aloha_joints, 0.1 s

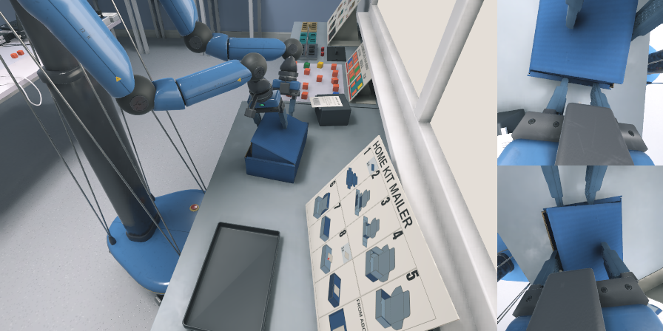R joints -36 13 84 2 -80 -49, 481 79 109, 22 19 -96, 97 -12 20, 77. L joints 9 15 72 27 -95 -105, 507 178 81, -6 -47 -88, -99 12 0, 45. Torso joints 755. Base. Camera 584 -740 675, -17 72 -67, 98 19 -4
[0.152, 0.264, 1.259, 0.476, -1.656, -1.836, 0.48, -0.620, 0.221, 1.465, 0.027, -1.398, -0.850, 0.82, 0.755, 0.000, 0.000, 0.000]

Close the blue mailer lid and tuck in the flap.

[0.150, 0.263, 1.249, 0.471, -1.643, -1.838, 0.48, -0.616, 0.230, 1.438, 0.044, -1.408, -0.852, 0.81, 0.755, 0.000, 0.000, 0.000]
